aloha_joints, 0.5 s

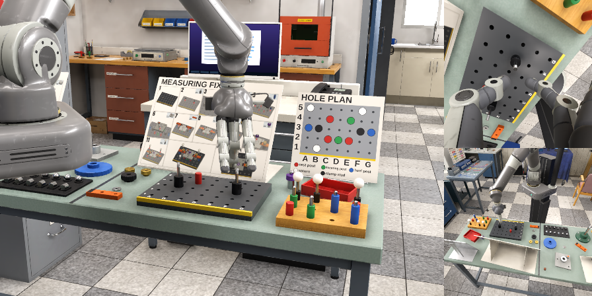R joints -41 37 -35 113 19 47 86, 540 105 98, -1 -2 -100, -36 -93 2, 25, tips 0 -25 176, 30 124 157, 0 23 178, -30 123 158. Torso joints 862. Base. Camera -22 -921 440, 45 86 -26, 89 -46 1
[-0.721, 0.641, -0.605, 1.980, 0.324, 0.812, 1.507, 0.16, 0.000, -0.025, 0.176, 0.030, 0.124, 0.157, 0.000, 0.023, 0.178, -0.030, 0.123, 0.158, 0.862, 0.000, 0.000, 0.000]

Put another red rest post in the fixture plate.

[-0.352, 0.684, -0.521, 1.868, 0.272, 0.842, 1.046, 0.16, 0.000, -0.026, 0.176, 0.030, 0.125, 0.157, 0.000, 0.023, 0.178, -0.030, 0.125, 0.157, 0.862, 0.000, 0.000, 0.000]
